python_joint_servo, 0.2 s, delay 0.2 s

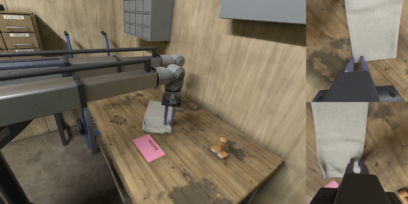R joints -48 224 224 0 -90 -47, 622 457 915, 0 0 -100, 100 8 0, 18. L joints 41 161 174 0 -90 -126, 608 650 914, 0 0 -100, -100 -7 0, 19. Torso joints 664. Camera 665 -145 1356, -17 85 -49, 97 23 6
right.servo_j([-0.830, 0.224, 0.224, 0.002, -1.569, -0.816])
right.gripper.move(0.018)
left.servo_j([0.708, 0.161, 0.174, -0.003, -1.571, -2.205])
left.gripper.move(0.019)
torso.move(0.664)

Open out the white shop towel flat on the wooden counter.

right.servo_j([-0.834, 0.223, 0.223, 0.003, -1.570, -0.812])
right.gripper.move(0.000)
left.servo_j([0.713, 0.159, 0.173, -0.001, -1.571, -2.210])
left.gripper.move(0.000)
